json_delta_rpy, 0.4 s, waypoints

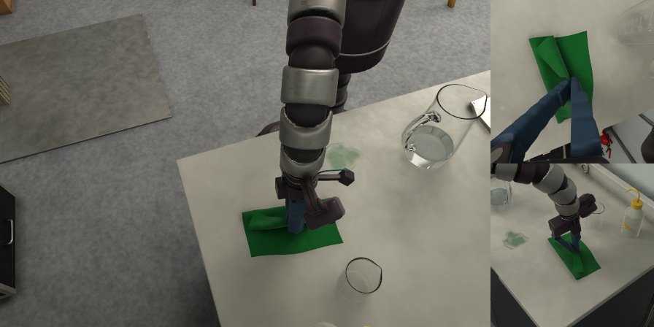R 432 596 876, 3 17 -98, 16 97 17, 1. Camera 625 867 1680, -14 -50 -85, -95 32 -2

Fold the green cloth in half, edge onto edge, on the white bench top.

{"arm": {"position": {"x": 2.3, "y": 7.0, "z": 0.5}, "rotation": {"roll": 2.2, "pitch": -0.4, "yaw": 0.0}, "grip": 0.00}}
